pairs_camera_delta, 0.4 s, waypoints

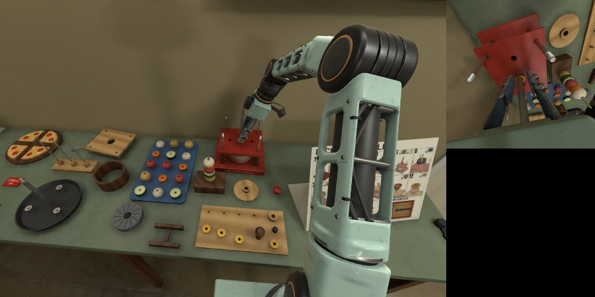R 79 -57 822, -32 63 71, -11 72 -69, 34. Base. Head 4 46. Camera 706, 0 -69 -72

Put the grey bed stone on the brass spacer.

position x=+4 y=-3 z=-3 rotation rx=+0.4 ry=+0.0 rz=+0.1 grip=+5 | base forward=+0 left=-1 turn_left=+0.0
